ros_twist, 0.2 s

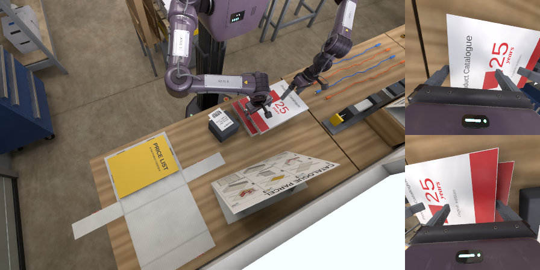R 431 -25 99, 0 32 -95, -1 -95 -32, 110. L 432 174 103, -1 -32 -95, 1 -95 32, 110. Base. Camera 733 -508 908, -36 19 -91, 47 88 1

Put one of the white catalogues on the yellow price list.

right_twist: {linear: {x: -0.001, y: -0.001, z: 0.025}, angular: {x: 0.00, y: 0.00, z: 0.00}}
right_gripper: {position: 0.110}
left_twist: {linear: {x: -0.001, y: 0.000, z: 0.021}, angular: {x: 0.00, y: 0.00, z: 0.00}}
left_gripper: {position: 0.110}
cmd_vel: {linear: {x: 0.000, y: 0.000}, angular: {z: 0.00}}
